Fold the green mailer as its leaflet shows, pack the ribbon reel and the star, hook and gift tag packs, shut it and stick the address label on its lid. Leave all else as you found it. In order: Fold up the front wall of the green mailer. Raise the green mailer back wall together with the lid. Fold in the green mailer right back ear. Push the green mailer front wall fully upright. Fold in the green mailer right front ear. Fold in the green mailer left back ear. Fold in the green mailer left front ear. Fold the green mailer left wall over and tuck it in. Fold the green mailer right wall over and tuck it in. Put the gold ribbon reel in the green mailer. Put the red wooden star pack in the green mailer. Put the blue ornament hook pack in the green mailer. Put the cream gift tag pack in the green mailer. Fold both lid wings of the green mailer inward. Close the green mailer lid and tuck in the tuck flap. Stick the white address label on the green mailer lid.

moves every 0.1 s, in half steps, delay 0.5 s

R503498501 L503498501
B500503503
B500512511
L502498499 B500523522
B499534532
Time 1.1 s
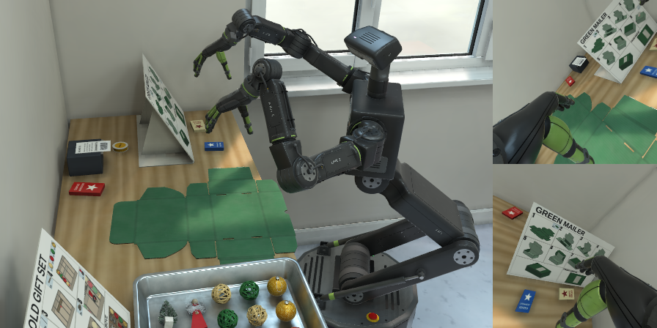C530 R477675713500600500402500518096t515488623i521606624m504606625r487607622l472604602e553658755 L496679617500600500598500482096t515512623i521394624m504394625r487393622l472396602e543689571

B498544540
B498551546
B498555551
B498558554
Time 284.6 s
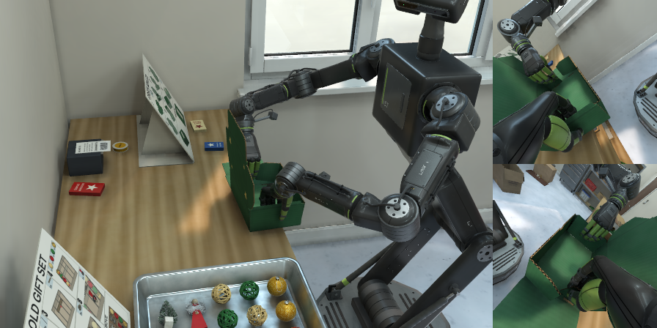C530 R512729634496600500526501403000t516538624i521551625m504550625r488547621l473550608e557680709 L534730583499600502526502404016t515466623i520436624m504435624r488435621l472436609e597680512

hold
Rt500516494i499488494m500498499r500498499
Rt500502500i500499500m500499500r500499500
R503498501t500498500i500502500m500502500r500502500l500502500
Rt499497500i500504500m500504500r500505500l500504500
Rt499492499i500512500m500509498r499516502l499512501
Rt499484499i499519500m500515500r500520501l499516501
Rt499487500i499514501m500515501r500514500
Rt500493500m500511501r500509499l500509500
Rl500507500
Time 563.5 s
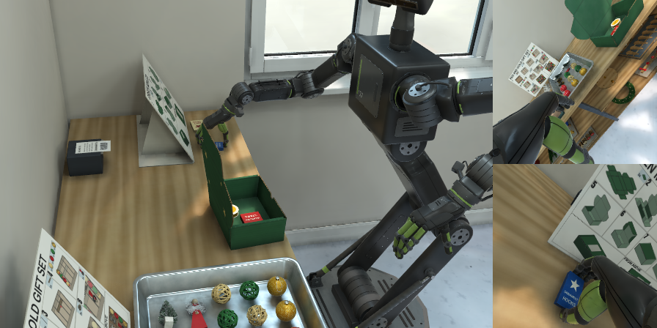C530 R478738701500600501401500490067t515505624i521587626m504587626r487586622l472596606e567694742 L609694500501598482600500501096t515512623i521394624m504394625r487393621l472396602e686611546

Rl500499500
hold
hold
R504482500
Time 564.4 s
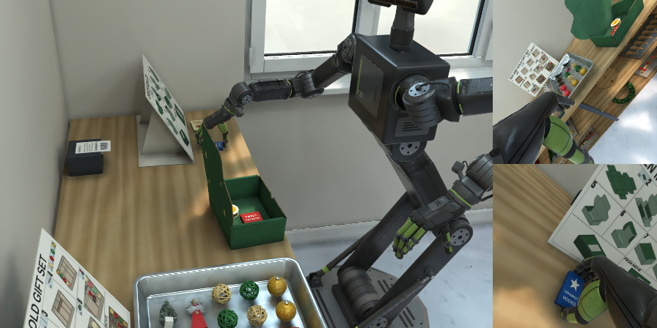C530 R478738701500600501401500490065t515507624i521587625m504587625r487584622l473583609e567694742 L609694500501598482600500501096t515512623i521394624m504394625r487393621l472396602e686611546

R528454426499494498500
R526460422499494498500
R527466419500494500500
R527472417500492500500
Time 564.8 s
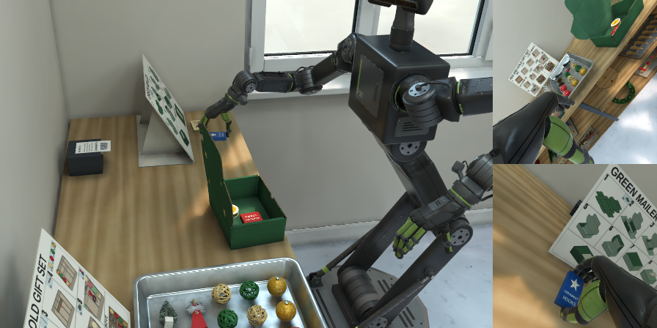C530 R481726698500600500401500488065t515507624i521587625m504587625r487584622l473583609e566691745 L609694500501598482600500501096t515512623i521394624m504394625r487393621l472396602e686611546

R527480415500492500500
R526486413499494498500
R522490410499494498500
R518490411500494500500
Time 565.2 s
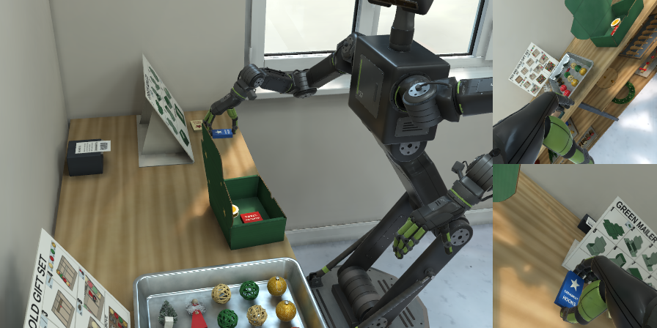C530 R487714680500600500402500482065t515507624i521587625m504587625r487584622l473583609e560692739 L609694499501598482600500501096t515512623i521394624m504394625r487393621l472396602e686611546

R513492411500494500500
R507492411500494500500
R504490411
R503490409498496501500
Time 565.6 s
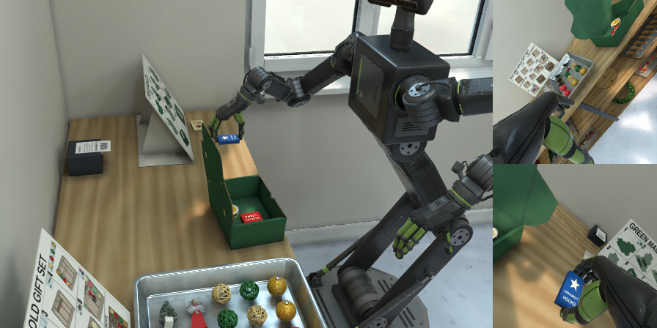C530 R493710661500600500403500477065t515507624i521587625m504587625r487584622l473583609e553696727 L609694499501598482600500501096t515512623i521394624m504394625r487393621l472396602e686611546

R502494407498494501500
R504496406500494500500e478486426
R510496408500494500500e469470439
R513500411e466460450
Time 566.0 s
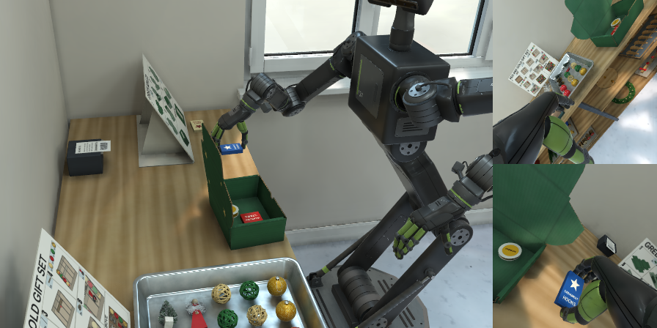C530 R496708641500600500404500473065t515507624i521587625m504587625r487584622l473583609e547698711 L609694499501598482600500501096t515512623i521394624m504394625r487393621l472396602e686611546

R515514414
R516526420e501492439
R517526436
R512518456
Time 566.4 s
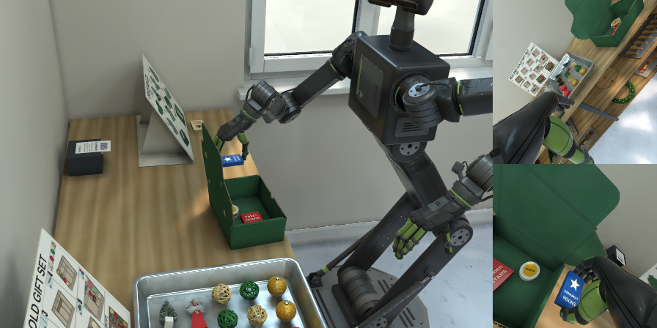C530 R497707620500600500405500470065t515507624i521587625m504587625r487584622l473583609e542696694 L609694499501598482600500501096t515512623i521394624m504394625r487393621l472396602e686611546

R507510479
hold
hold
hold
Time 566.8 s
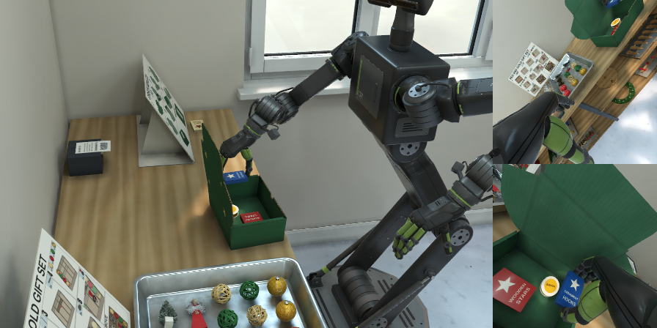C530 R499711604500600501405500469065t515507624i521586625m504587625r487584622l473583609e538691681 L609694499501598482600500501096t515512623i521394624m504394625r487393621l472396602e686611546

Rt499521498i500489500m500493500r501497499
hold
hold
R502498504
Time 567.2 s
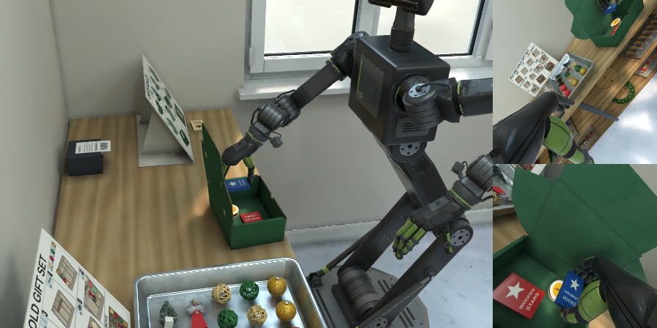C530 R501714597500600500405500469065t515507624i521586625m504587625r487584622l473583609e539691677 L609694499501598482600500501096t515512623i521394624m504394625r487393621l472396602e686611546

hold
hold
hold
R499510503
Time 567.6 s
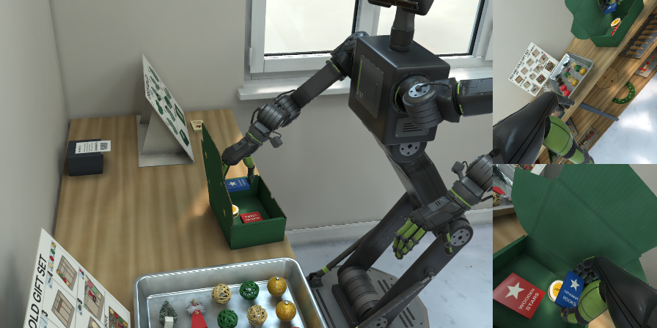C530 R501714597500600500405500469065t514507624i521587625m504587625r487584621l473583609e539691677 L609694499501598482600500501096t515512623i521394624m504394625r487393621l472396602e686611546

R499522503
R499538503t501520498m500492499
R501548502
R498552501497498499500
R496550500
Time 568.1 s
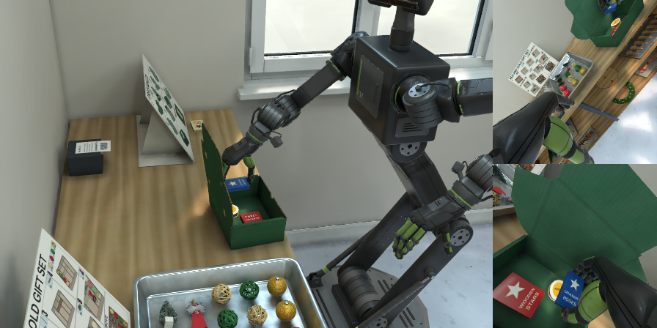C530 R501714598500600500405500469065t514507624i521587625m504587625r487584621l473583609e539691677 L609694499501598482600500501096t515512623i521394624m504394625r487393621l472396602e686611546

R496540502
R500528500
R500514500t502521498
hold
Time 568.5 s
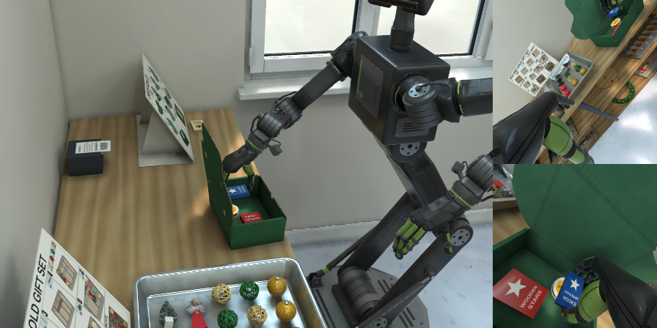C530 R501721598500600500405500469065t514507624i521587625m504587625r487583621l473583609e541694678 L609694499501598482600500501096t515512623i521394624m504394625r487393621l472396602e686611546

hold
hold
R499502503
R499506503502500499500
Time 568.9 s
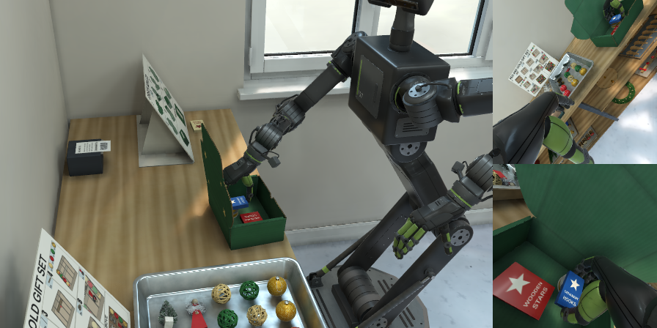C530 R501731597500600499405500468065t514507624i521587625m504587625r487583621l473583609e544697679 L609694499501598482600500501096t515512623i521394624m504394625r487393621l472396602e686611546

R501510502
R501510502
R501510502500502500500
R500508504
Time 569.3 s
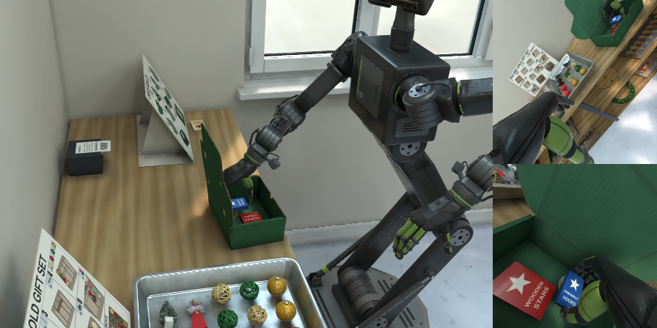C530 R501731597500600499405500468065t515507624i521587625m504587625r487583621l473583609e544697679 L609694499501598482600500501096t515512623i521394624m504394625r487393621l472396602e686611546

R501498502500500500500
hold
hold
hold
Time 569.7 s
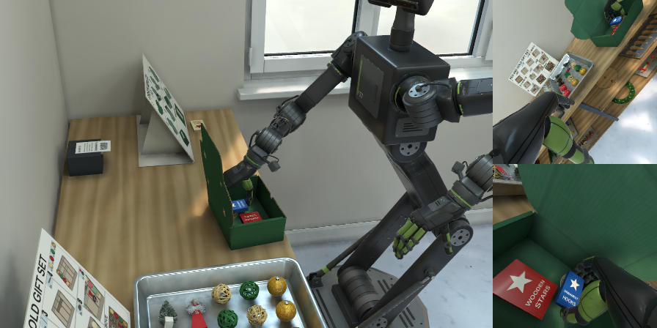C530 R501733597501600500405500468065t515507624i521587625m504587625r487583621l473583609e545698679 L609694499501598482600500501096t515512623i521394624m504394625r487393621l472396602e686611546

hold
hold
Rt500513500i499492500m500495500
Rt500503500i500498500m500499500r500499500
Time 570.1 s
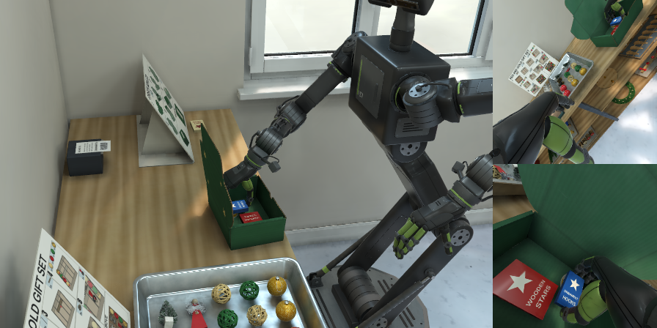C530 R501733597500600500405500468065t515507624i521587625m504587625r487583621l473583609e545698679 L609694499501598482600500501096t515512623i521394624m504394625r487393621l472396602e686611546

Rt500498500i500502500m500502500r500502500l500502500
Rt500497500i500504500m500504500r500504500
Rt500494500i500506500m500506500r500509500l501505500
Rt500495500m500506500r500510500l500506499
Rt500498500i500502500r500506500
R499498503m500503500l499505498
Rl500503499
Rl500503499
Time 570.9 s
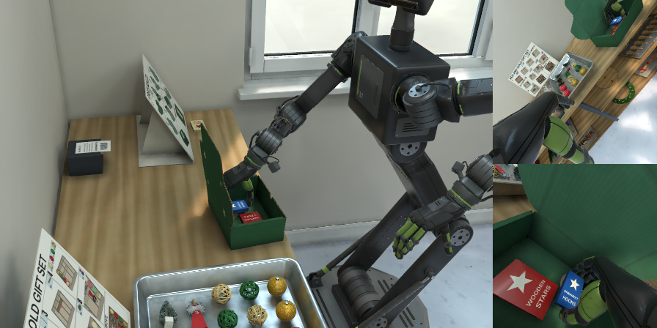C530 R501733597500600500405500468071t515504624i521590625m504590625r487586621l473585609e545698679 L609694499501598482600500501096t515512623i521394624m504394625r487393621l472396602e686611546

Rm500500499
hold
hold
R501478502m499500500
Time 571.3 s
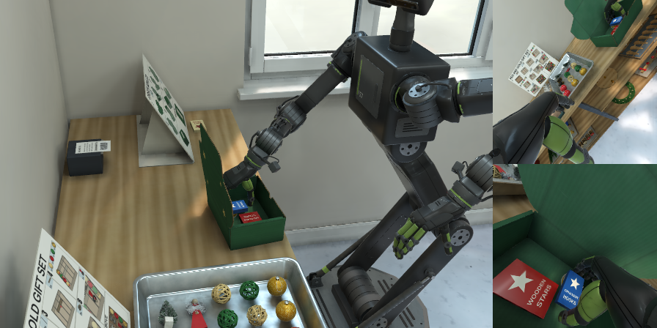C530 R501733597500600500405500468078t515501624i521593625m504595626r487593621l472592608e545698679 L609694499501598482600500501096t515512623i521394624m504394625r487393621l472396602e686611546

R502452504
R502426504m500498501
R502414508
R505418527502500499500
R507430550m500499500
R500454576e475482562
R492474591500502500500e474480587
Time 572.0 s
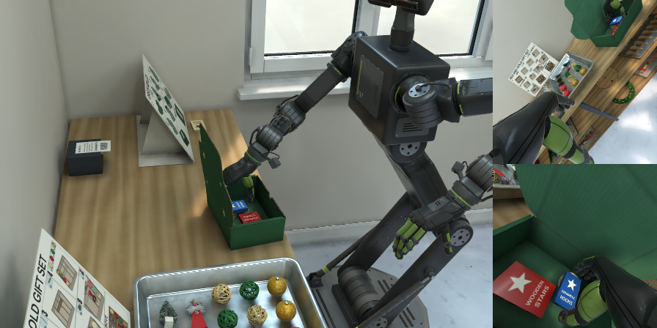C530 R501729597500600500405500468078t515501624i521593625m504594625r487593621l473594607e544697679 L609694499501598482600500501096t515512623i521394624m504394625r487393621l472396602e686611546

R487486598
R489492598
R489494598
R485494599
